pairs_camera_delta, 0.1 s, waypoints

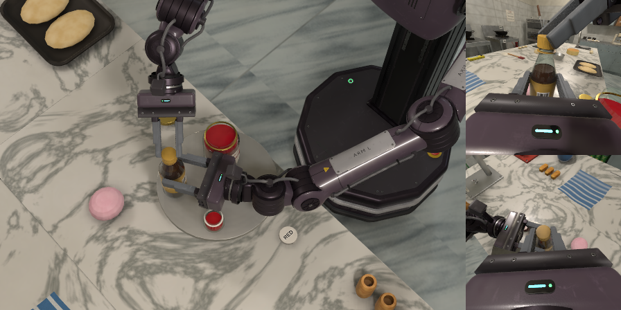R -128 -9 1470, 1 96 27, -100 2 -1, 29. L -124 31 1536, -95 -24 22, 31 -86 41, 53. Camera 1579, -1 -44 -90

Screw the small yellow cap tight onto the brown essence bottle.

R: position x=+1 y=-1 z=+1 rotation rx=+0.1 ry=+8.1 rz=+15.9 grip=-29 | L: position x=-1 y=+1 z=+1 rotation rx=-0.2 ry=+0.6 rz=+0.6 grip=-10
